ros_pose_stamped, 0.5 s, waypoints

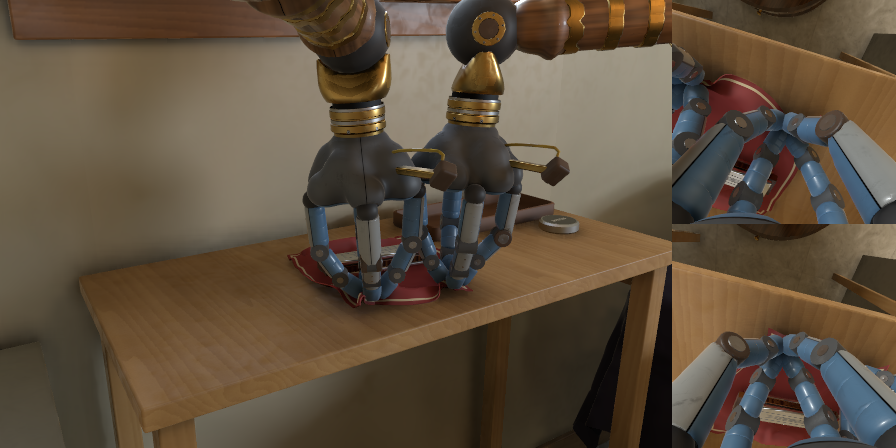R 353 201 787, -1 9 -100, 17 98 8, 3, tips 0 -12 179, 9 -1 180, -3 11 181, -12 0 179. L 337 308 786, 2 -8 -100, -99 16 -3, 0, tips 0 9 178, 11 1 180, -3 -9 179, -15 -2 178. Base. Camera -301 459 1059, 94 -16 -29, -17 -98 -1
right_pose: {position: {x: 0.3532, y: 0.2008, z: 0.7865}, orientation: {x: -0.086, y: -0.995, z: -0.042, w: 0.011}}
right_gripper: {position: 0.0031}
right_thumb: {thumb_x: 0.0000, thumb_y: -0.0117, thumb_z: 0.1786}
right_index: {index_x: 0.0094, index_y: -0.0014, index_z: 0.1803}
right_middle: {middle_x: -0.0035, middle_y: 0.0110, middle_z: 0.1809}
right_ring: {ring_x: -0.0122, ring_y: 0.0002, ring_z: 0.1794}
left_pose: {position: {x: 0.3369, y: 0.3077, z: 0.7856}, orientation: {x: 0.646, y: -0.762, z: 0.039, w: 0.019}}
left_gripper: {position: 0.0000}
left_thumb: {thumb_x: 0.0000, thumb_y: 0.0091, thumb_z: 0.1783}
left_index: {index_x: 0.0115, index_y: 0.0013, index_z: 0.1796}
left_middle: {middle_x: -0.0028, middle_y: -0.0095, middle_z: 0.1792}
left_ring: {ring_x: -0.0151, ring_y: -0.0019, ring_z: 0.1780}
base: {forward: 0.0000, left: 0.0000, turn_left: 0.000}

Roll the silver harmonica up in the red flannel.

right_pose: {position: {x: 0.3557, y: 0.2014, z: 0.7975}, orientation: {x: -0.086, y: -0.996, z: -0.036, w: 0.011}}
right_gripper: {position: 0.0000}
right_thumb: {thumb_x: 0.0000, thumb_y: 0.0027, thumb_z: 0.1701}
right_index: {index_x: -0.0164, index_y: 0.0003, index_z: 0.1633}
right_middle: {middle_x: 0.0002, middle_y: -0.0150, middle_z: 0.1637}
right_ring: {ring_x: 0.0113, ring_y: 0.0000, ring_z: 0.1649}
left_pose: {position: {x: 0.3396, y: 0.3079, z: 0.7971}, orientation: {x: 0.645, y: -0.764, z: 0.034, w: 0.017}}
left_thumb: {thumb_x: 0.0000, thumb_y: -0.0046, thumb_z: 0.1700}
left_index: {index_x: -0.0121, index_y: -0.0002, index_z: 0.1640}
left_middle: {middle_x: 0.0001, middle_y: 0.0131, middle_z: 0.1644}
left_ring: {ring_x: 0.0058, ring_y: -0.0003, ring_z: 0.1654}
base: {forward: 0.0000, left: 0.0001, turn_left: 0.000}
